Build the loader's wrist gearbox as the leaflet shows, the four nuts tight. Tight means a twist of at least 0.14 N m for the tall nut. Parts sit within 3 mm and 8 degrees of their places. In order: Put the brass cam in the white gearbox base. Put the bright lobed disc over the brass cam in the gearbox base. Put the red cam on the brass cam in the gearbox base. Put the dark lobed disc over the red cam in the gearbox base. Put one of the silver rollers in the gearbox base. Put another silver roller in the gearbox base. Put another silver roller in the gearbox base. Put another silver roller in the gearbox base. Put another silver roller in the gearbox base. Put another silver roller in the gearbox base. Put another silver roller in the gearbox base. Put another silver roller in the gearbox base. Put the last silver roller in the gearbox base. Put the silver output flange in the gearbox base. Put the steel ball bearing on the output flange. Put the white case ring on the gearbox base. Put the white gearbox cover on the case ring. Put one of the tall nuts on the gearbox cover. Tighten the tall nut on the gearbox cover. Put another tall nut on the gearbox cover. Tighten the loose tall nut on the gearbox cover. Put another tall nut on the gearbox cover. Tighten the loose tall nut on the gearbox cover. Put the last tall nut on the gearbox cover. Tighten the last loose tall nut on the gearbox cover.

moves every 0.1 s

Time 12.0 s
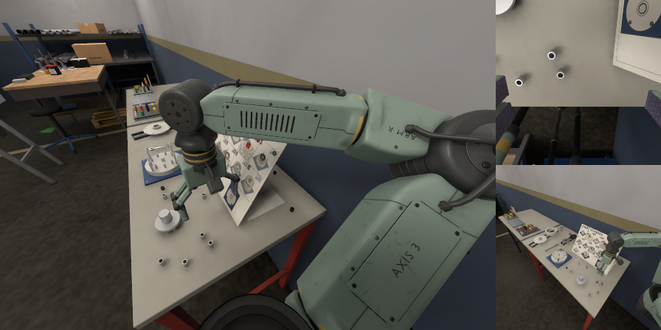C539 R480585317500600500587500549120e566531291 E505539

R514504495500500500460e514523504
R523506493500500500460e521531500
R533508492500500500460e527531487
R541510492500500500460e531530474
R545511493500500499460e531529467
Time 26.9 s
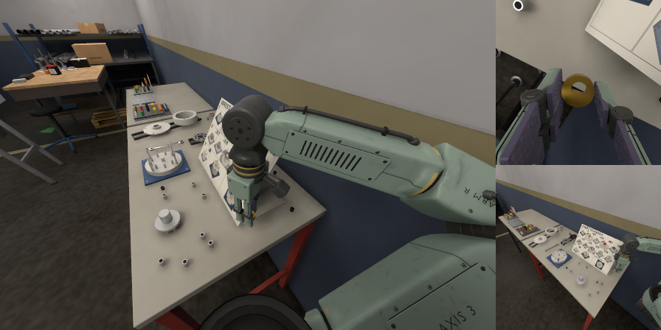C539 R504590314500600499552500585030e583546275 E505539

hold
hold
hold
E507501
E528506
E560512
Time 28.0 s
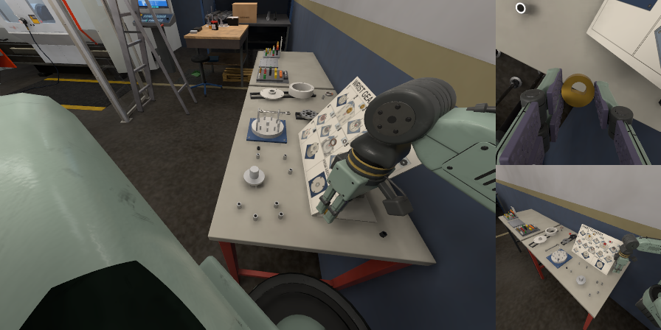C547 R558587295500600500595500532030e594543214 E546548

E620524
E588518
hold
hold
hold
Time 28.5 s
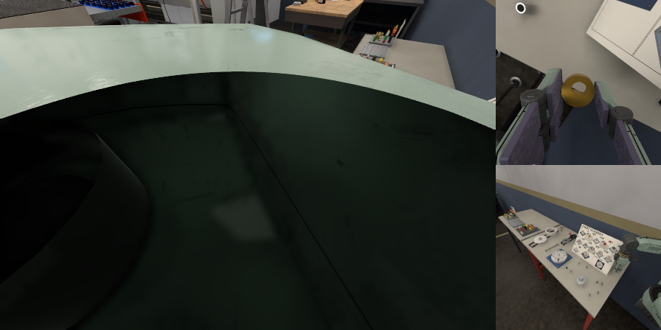C552 R578586272500600500600500495030e582541183 E568552

hold
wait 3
E497499
E479496
E449491
E413485
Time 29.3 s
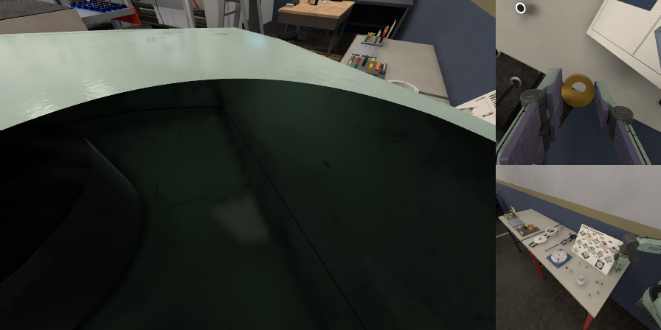C551 R575586276500600500600500501030e585542188 E564551

E383479
E363476
E358474
E369476
E393481
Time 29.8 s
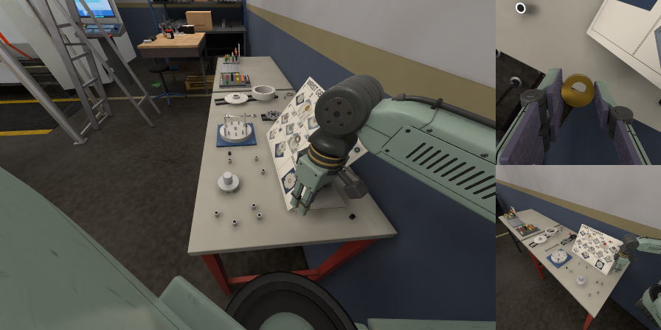C544 R533588310500600500578500562030e595544245 E526544

E429488
hold
hold
hold
hold
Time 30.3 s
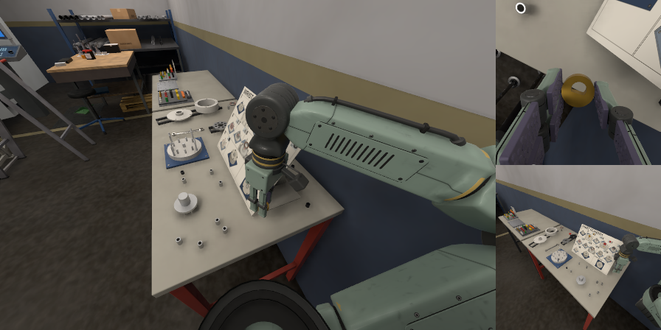C542 R513589314500600500561500579030e588545267 E512542

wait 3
B499501499
B497505498
B495511496
B493518494
B491523492
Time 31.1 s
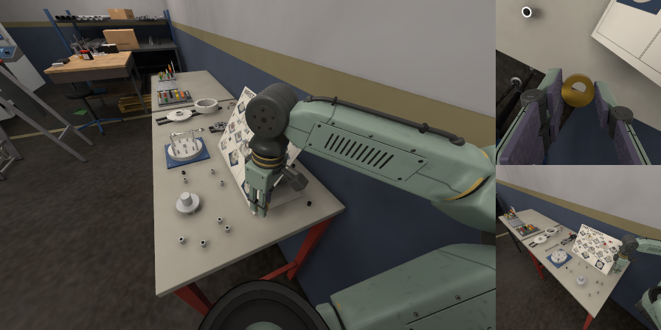C542 R513589314500600500561500579030e587545266 E512542

B489528489
B487532488
B485536487
B484540485
B483542484
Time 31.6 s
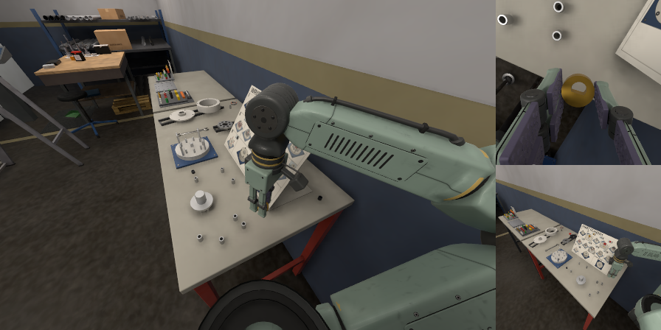C542 R513589314500600500561500579030e588545267 E512542

B483543484
B482544484
B482546483
B482545483
B482544483
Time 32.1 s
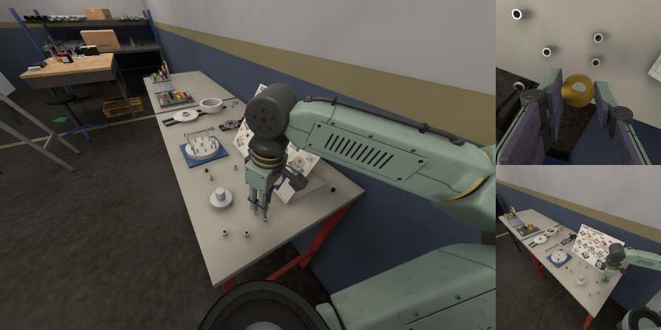C542 R513589314500600500561500579030e588545267 E512542

B483541484
B484540485
B485537486
B487533488
B488529489
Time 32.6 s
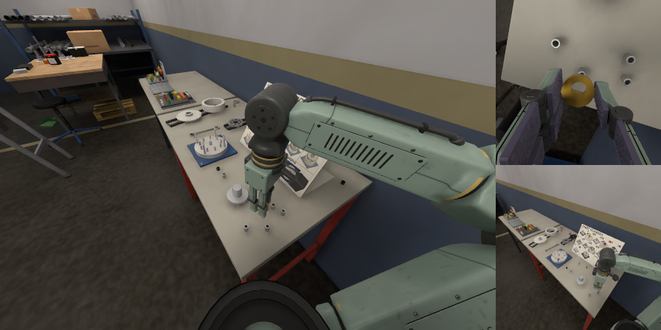C542 R513589314500600500561500579030e587545266 E512542

B490523491
B493518493
B495513495
B497507497
B499503498
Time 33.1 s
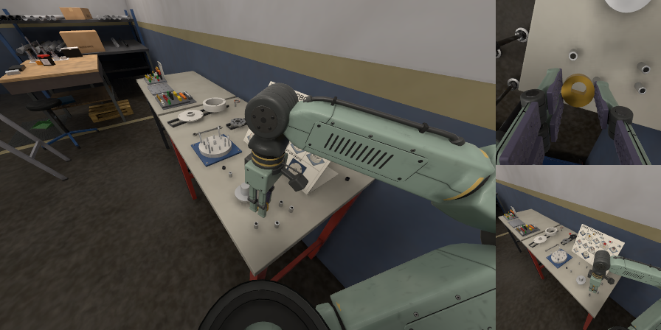C542 R513589314500600500561500579030e588545267 E512542

B500504495
B501508490
B501514483
B501519476
B501523470
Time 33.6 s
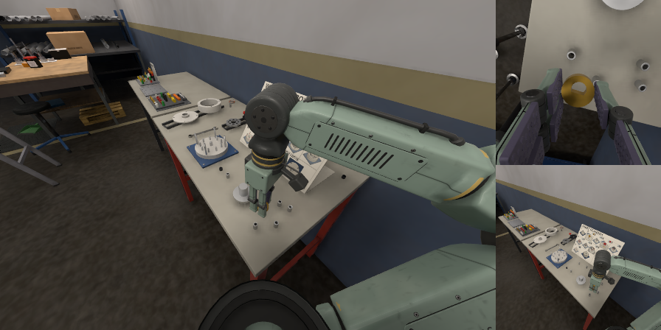C542 R513589314500600500561500579030e588545266 E512542

B502527465
B503532459
B503535455
B503538452
B504540449
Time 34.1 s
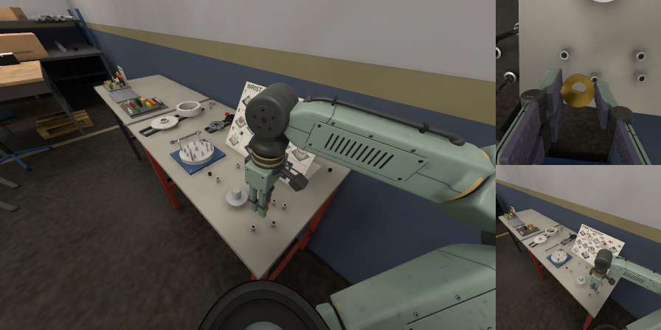C542 R513589314500600500561500579030e588545265 E512542

B505543445
B505543443
B505545441
B505545441
B504546441
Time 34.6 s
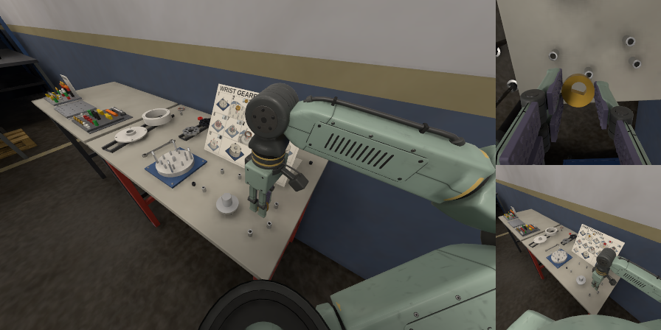C542 R513589314500600500561500579030e588545267 E512542

B504546441
B505545442
B505542445
B504539448
B503537451
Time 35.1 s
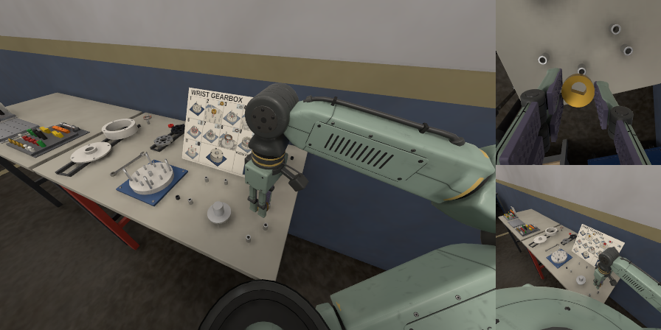C542 R513589314500600500561500579030e588545267 E512542

B503534456
B503531461
B502527466
B502523471
B501518476
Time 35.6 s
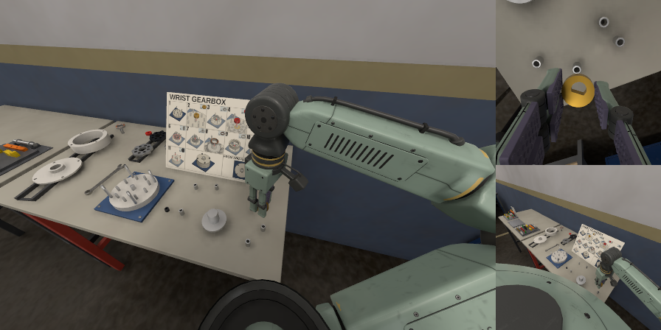C542 R513589314500600500561500579030e588545267 E512542

B501513482
B500508489
hold
B500502499
B500504500
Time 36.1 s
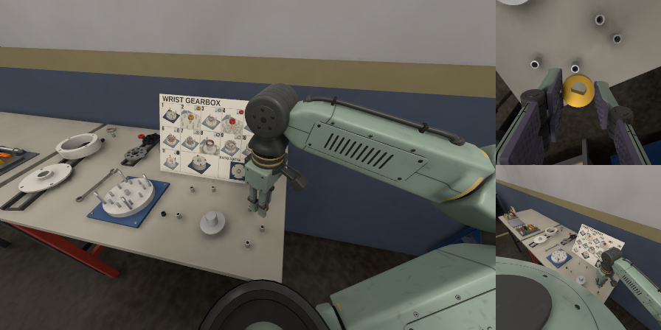C542 R513589314500600500561500579030e588545267 E512542

B500507500
B500511500
B500514500
B500516500
B500519500
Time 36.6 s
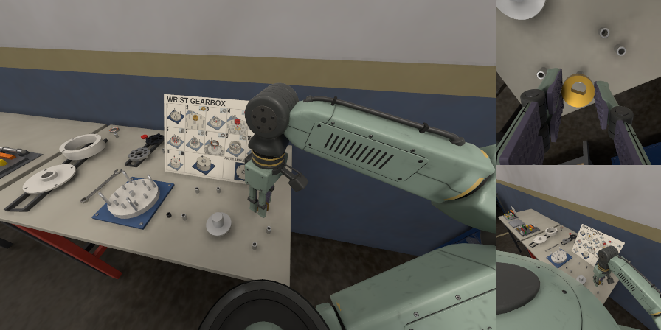C542 R513589314500600500561500579030e588545267 E512542

B501522499
B501525499
B500527500
B500529500
B500532499
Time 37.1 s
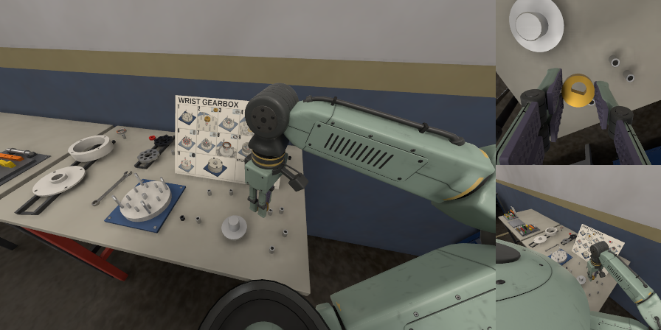C542 R513589314500600500561500579030e588545267 E512542

B500534499
B500536500
B500538500
B501540499
B501542499
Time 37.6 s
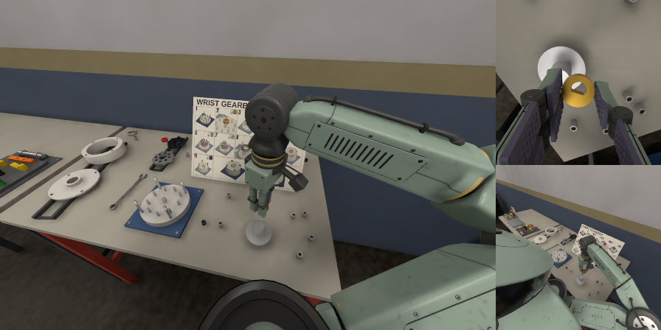C542 R513589314500600500561500579030e588545267 E512542

B500543499
B500544500
B500545500
B500547499
B500547499
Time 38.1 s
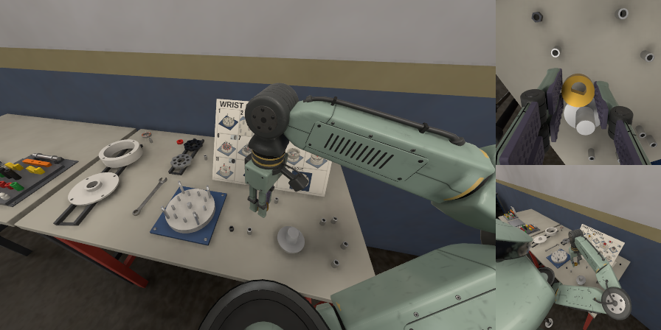C542 R513589314500600500561500579030e588545267 E512542

B501548499
B501548500
B500548499
B500548499
B500548499
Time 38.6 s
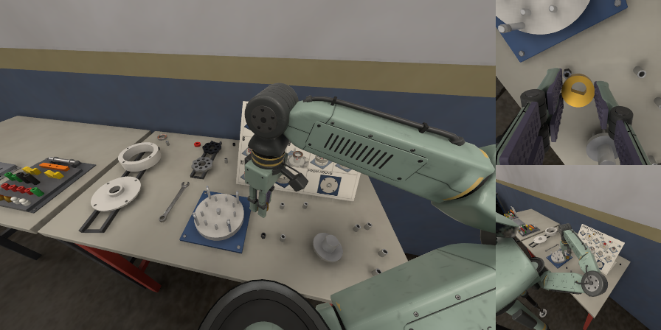C542 R513589314500600500561500579030e586545267 E512542

B501548500
B500547499
B500545499
B500544499
B501544500
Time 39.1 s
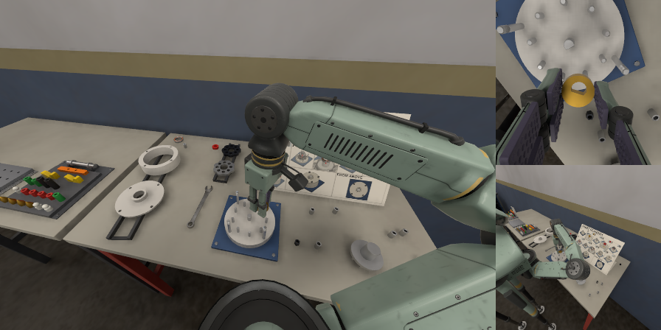C542 R513589314500600500561500579030e588545267 E512542

B501543500
B500542500
B500539499
B500537499
B500535499
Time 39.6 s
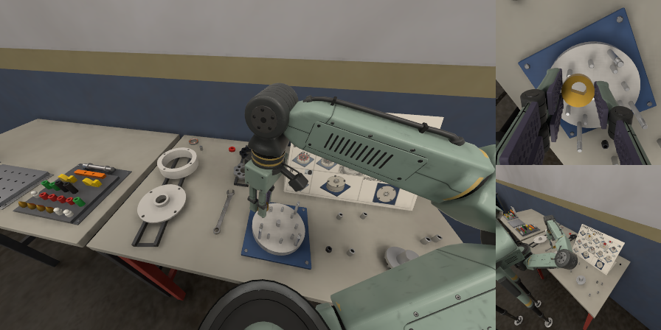C542 R513589314500600500561500579030e588545267 E512542

B500534500
B500531500
B501528500
B501526499
B500524499
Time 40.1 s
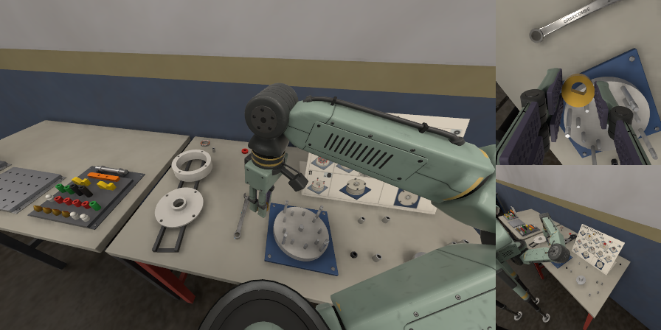C542 R513589314500600500561500579030e587545267 E512542

B500521500
B500518500
B500516500
B500512500
B500509500
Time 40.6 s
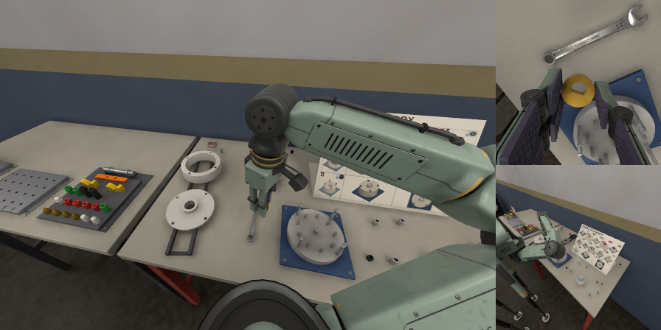C542 R513589314500600500561500579030e588545267 E512542

B500506500
hold
hold
hold
R503500499500499500500
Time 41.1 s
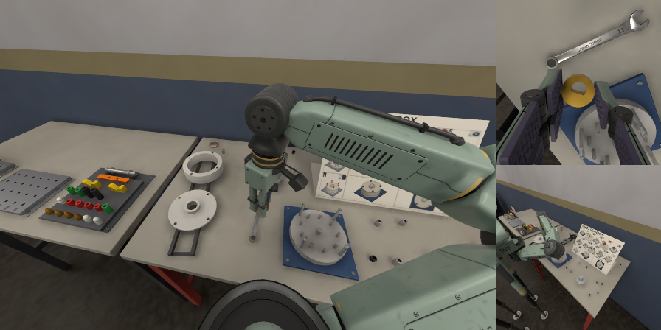C542 R513589314500600500561500579030e588545267 E512542

R507500499500496501500
R519501498500490502500
R531502497500484504500e514525472
R544505494500477505500e513522453
R554508491500472506500e510519439
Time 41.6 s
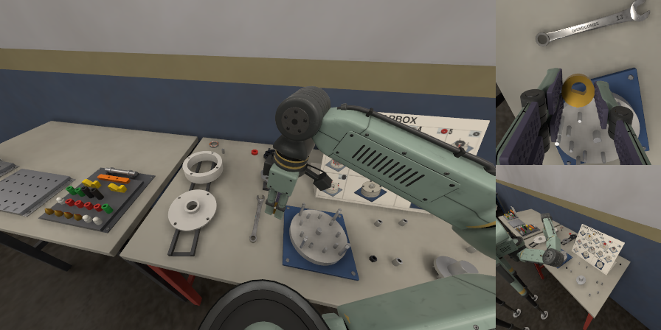C542 R525590312494600500542503591030e593554255 E512542

R559514488501469507500e505518432
R559519488502469507500e498510434
R550520491503474505500e494504449
R539519494502479504500e496508468
R524514497502487502500e499512485
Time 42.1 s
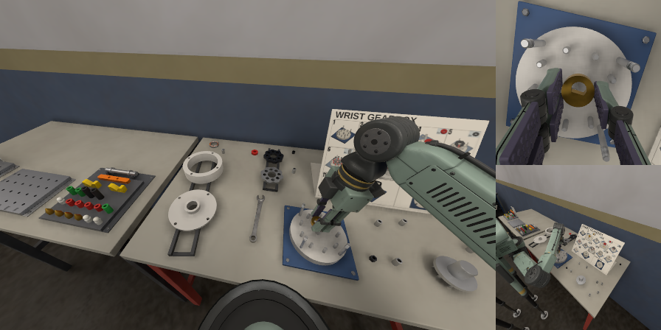C542 R551599308483599497495502600030e593561227 E512542

R511508499501493501500e500507495
R504503500e500502499
hold
hold
hold
hold
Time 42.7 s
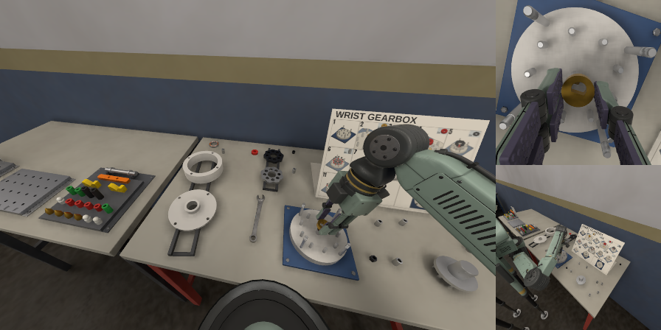C542 R554601307482598497488501599030e593563226 E512542

R499501498
R498503497500499500500
R497505496
R497505496
R497505498
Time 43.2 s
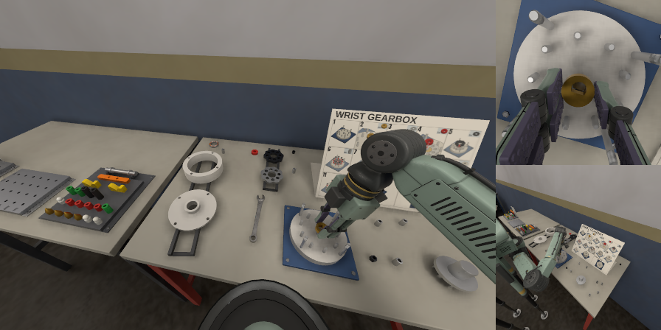C542 R553603306483598497488501599030e593565225 E512542

R498505499
R499506500
R498507500
R499498500
hold
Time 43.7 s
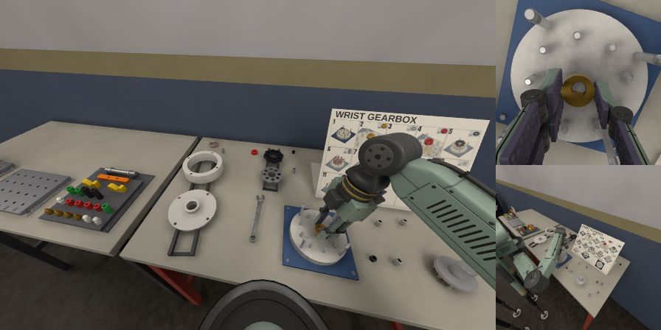C542 R553604306483598497488501599030e593566225 E512542

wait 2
R499500500
hold
R498499500
R499498500
R499498501499499501500
R500499501499498501500
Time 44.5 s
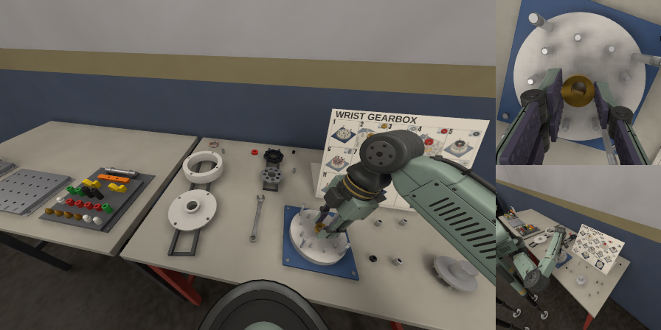C542 R553603306482598496487501599030e594565225 E512542

hold
R501501500
R501503499
R500504499
R500500500
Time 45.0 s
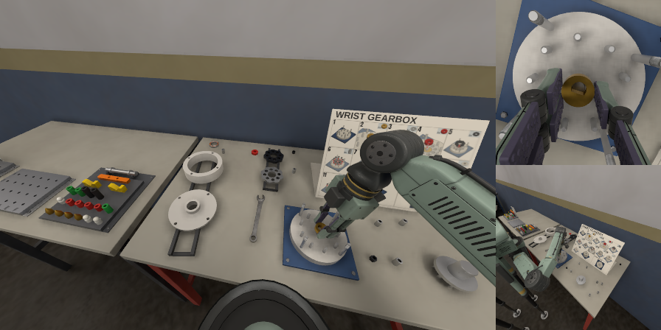C542 R553603306482598496486501599030e594566226 E512542

R500500499
hold
hold
hold
hold
hold
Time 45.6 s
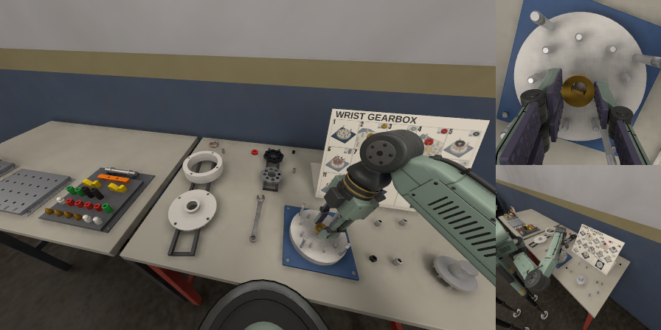C542 R553603306482598496486502599030e594566226 E512542

R500499499e498493498
R500498500e497488497
R501498501500498500500e497487498
R501499502500497501500e498491500
R501501501e498493500
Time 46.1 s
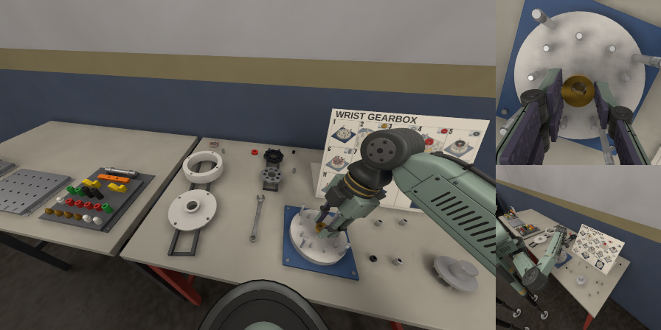C542 R553603306481598495483502599030e593561225 E512542

R500502500e499498501
R500503500
R500504501
R501505501
R501505501
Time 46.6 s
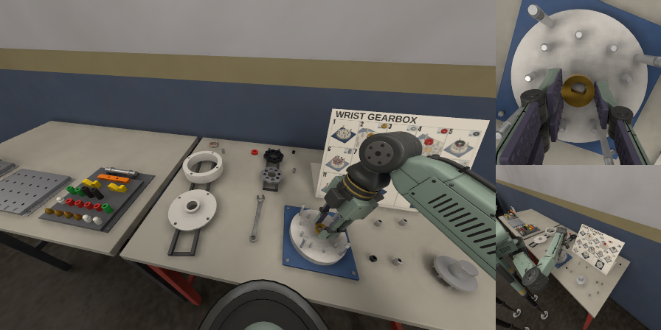C542 R554605306481598495483502599030e593562225 E512542

R500504501
R500504501
R501505500
R501505500
R500505501
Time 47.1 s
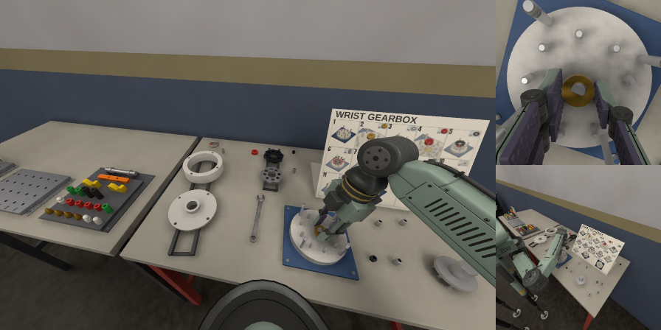C542 R554607306481598495483502599030e593563225 E512542

R500504501
R500503501
hold
hold
R500500501500500500514
R500500501500500500509
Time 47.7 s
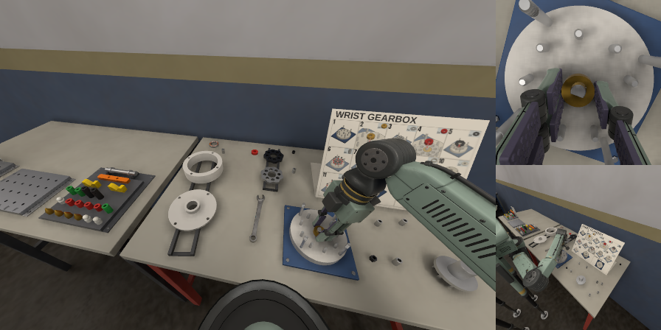C542 R554608306481598495483502599030e593564225 E512542

hold
hold
R500499499
R500495499
R500489499
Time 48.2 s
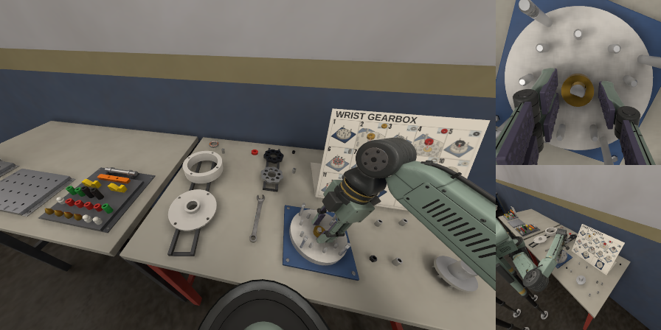C542 R553608306481598495483502599039e593563225 E512542

R501477500e497485501
R500468501e496479504
R498466504500499499500
R494471510500497499500
R489484523501493499500
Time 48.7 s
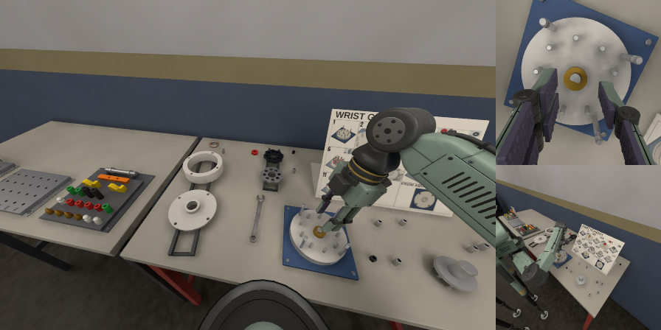C542 R553593308483598495482502598039e592555228 E512542

R484495536502488498500e504490544
R477500551503484497500e502488559
R472500558504482496500e497488569
R471502561504481496500e493493571
R471505562505480495500e487494570
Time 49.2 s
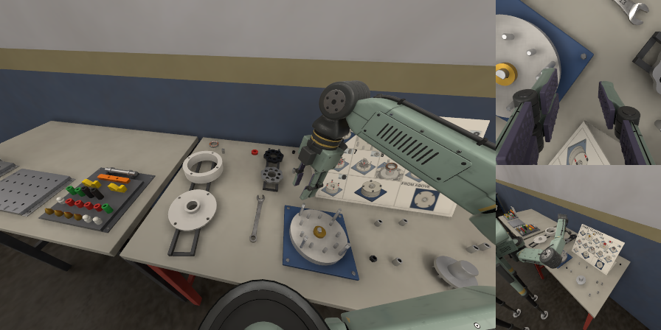C542 R541592333489599495456500590039e592550259 E512542

R470511563504480495500e482497569
R470516560504482495500e478501565
R474521554504484495500e479506555
R481522544504487496500e482508542
R489516528503491497500
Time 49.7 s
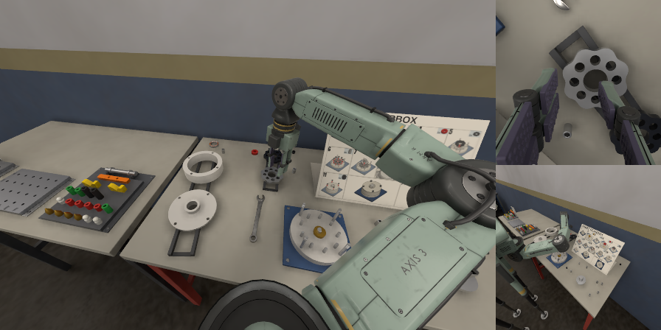C542 R527600361498600498431500572039e581551290 E512542

R494509514
R498503505501498499500
R500501501
hold
hold
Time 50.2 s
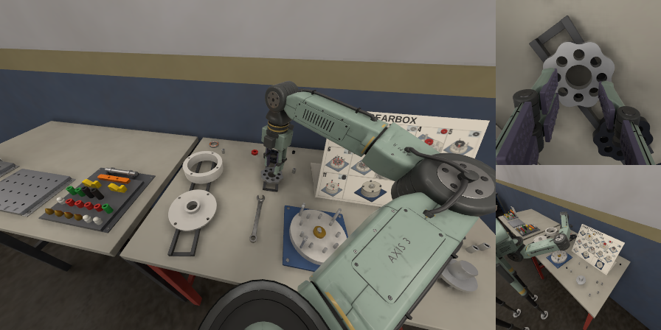C542 R526602365500600499428501569039e580552293 E512542

R500501500500500500540
R500502501500500500540
R500504501500501500540
R500505501500501500540
R500507500500500500540
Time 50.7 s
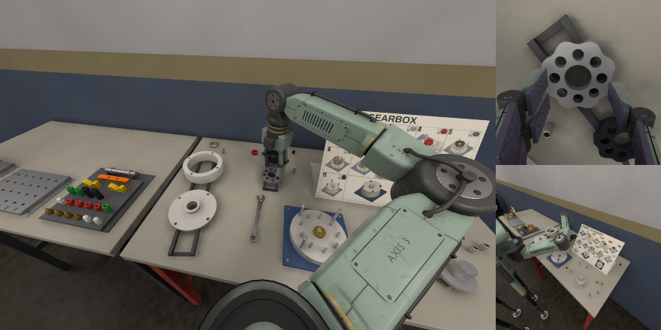C542 R526604365500600499428501570062e580553293 E512542

R500509500501500500535
R500511500
R501513500
R500515500e501504500
R499516500
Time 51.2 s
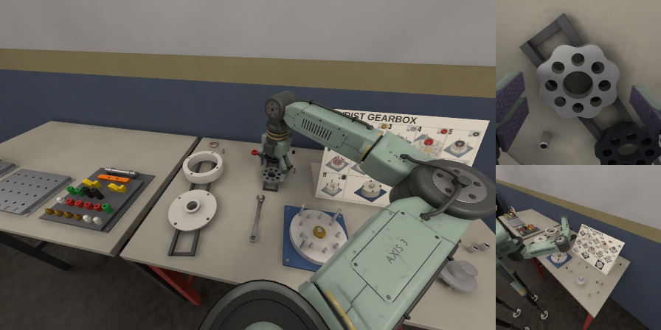C542 R526610365500600500428500570097e581555293 E512542

R499514500
R499511500
R500506500
hold
hold
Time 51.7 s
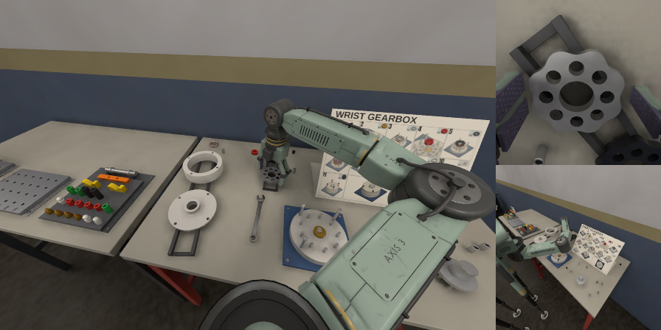C542 R526614365500600500428500570097e581557294 E512542

hold
R500500500500500500475
hold
hold
hold
hold
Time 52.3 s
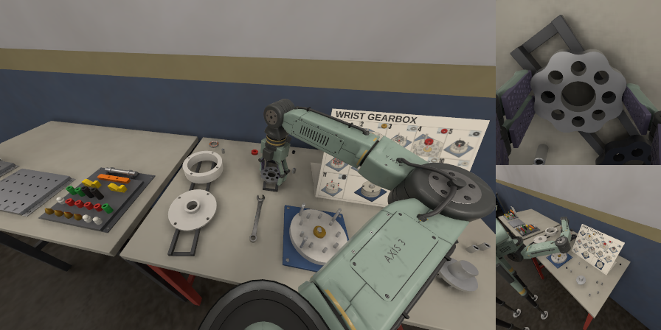C542 R526614365500600500428500570084e581557294 E512542

hold
R500499500
R500497500
R501490498
R503480495500499500500
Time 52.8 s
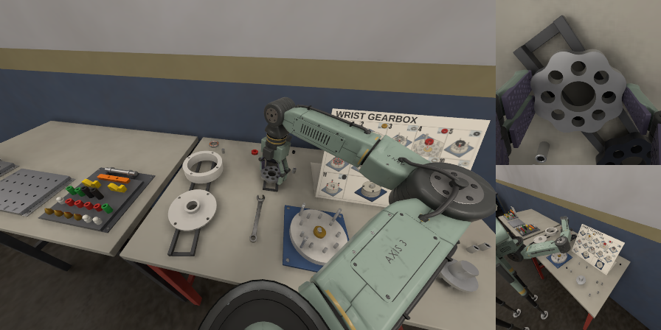C542 R526612364500600500428500570084e581557293 E512542

R506470487500497500500e503485487
R511463475500493500500e508483476
R516461462500490500500e514486464
R522464451499487501500e518493455
R525474445499484500500e519499449
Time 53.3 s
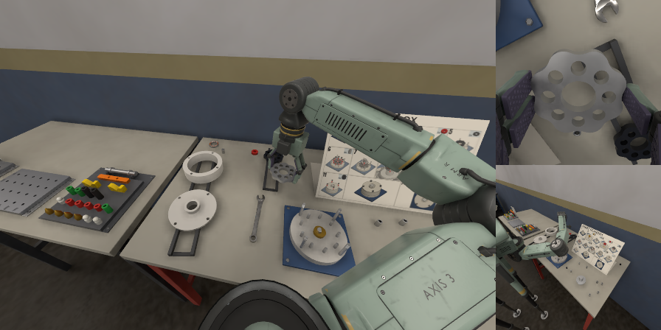C542 R534594347500600501418499557084e587551279 E512542

R526485443499483500500e519507445
R527494441499483500500e515503437
R528499440498484500500e510500430
R528500440498484500500e503495425
R525500445499485500500e498500431
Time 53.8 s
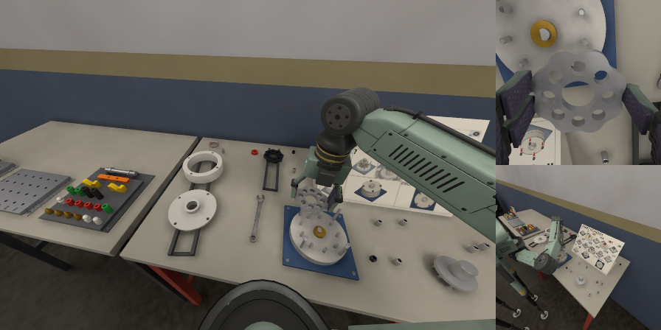C542 R548592317500600501405500531084e593552245 E512542

R520502457499488500500e494499442
R514508469499491500500e493501458
R509516481499494500500e496506474
R505522492e501512489
R503521498e503512495
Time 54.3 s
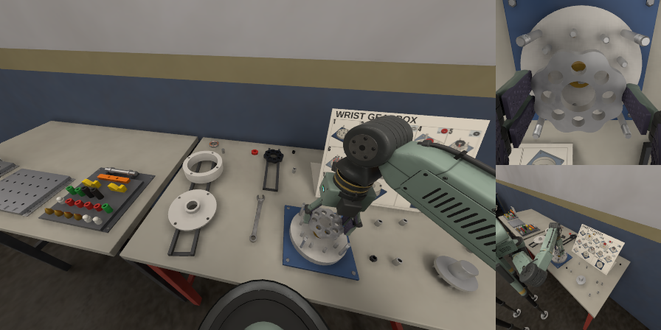C542 R553599306500600500402500519084e591555225 E512542

R500515500e502507499
R499508499e501504498
Re500501500
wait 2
R500500500
R499503500500499500500
